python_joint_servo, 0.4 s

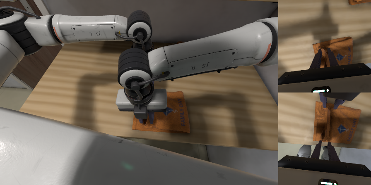R joints 97 0 -102 109 -85 84 -82, 292 29 866, 2 -14 -99, 16 -98 14, 26. L joints 83 29 -88 103 -95 82 84, 439 56 865, 2 -14 -99, 18 -97 14, 26. Torso joints 332. Base. Head 14 57. Camera 137 17 1287, 52 13 -84, 25 -97 0
right.servo_j([1.693, -0.006, -1.776, 1.895, -1.491, 1.473, -1.431])
right.gripper.move(0.026)
left.servo_j([1.443, 0.506, -1.527, 1.791, -1.664, 1.436, 1.459])
left.gripper.move(0.026)
torso.move(0.332)
base.move(0.000, 0.000, 0.000)
head.move(0.250, 1.000)

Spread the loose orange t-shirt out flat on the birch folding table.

right.servo_j([1.686, 0.196, -1.776, 2.040, -1.543, 1.405, -1.480])
left.servo_j([1.474, 0.321, -1.551, 1.652, -1.654, 1.514, 1.501])
head.move(0.250, 0.998)
